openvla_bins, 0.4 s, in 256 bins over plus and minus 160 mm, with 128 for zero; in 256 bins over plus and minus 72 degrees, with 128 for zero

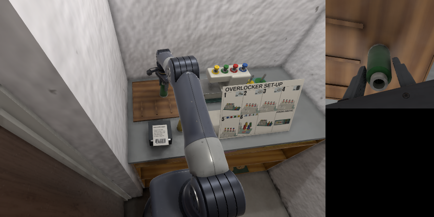R 5 -139 1005, 0 58 81, -56 -67 49, 49. Base. Head -7 54. Camera 818, 0 -59 -81

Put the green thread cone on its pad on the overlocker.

129 128 128 128 128 128 78 128 128 128 128 128
